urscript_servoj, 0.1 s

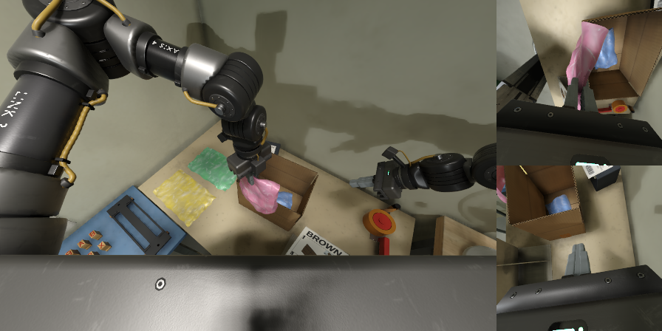R joints 75 87 -92 129 -44 2 68, 388 -364 278, 29 50 -82, 87 -50 0, 0. L joints 106 2 -100 117 -66 13 65, 366 -14 346, -10 -11 -99, 63 -78 2, 7. Torso joints 900. Base. Head 0 56. Camera 121 0 783, 56 0 -83, 0 -100 0
servoj([1.3004, 1.5165, -1.6030, 2.2454, -0.7652, 0.0273, 1.1797]) # right
rq_move(255) # right
servoj([1.8552, 0.0365, -1.7532, 2.0440, -1.1460, 0.2188, 1.1388]) # left
rq_move(240) # left
set_torso([0.900])
set_base([0.000, 0.000, 0.0000])
set_head([0.0012, 0.9772])

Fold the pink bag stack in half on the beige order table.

servoj([1.3004, 1.5174, -1.6029, 2.2457, -0.7648, 0.0281, 1.1793]) # right
servoj([1.8313, -0.0768, -1.7501, 1.7797, -1.1595, 0.2594, 1.2237]) # left
rq_move(245) # left
set_base([0.000, 0.000, -0.0004])
set_head([0.0036, 0.9781])
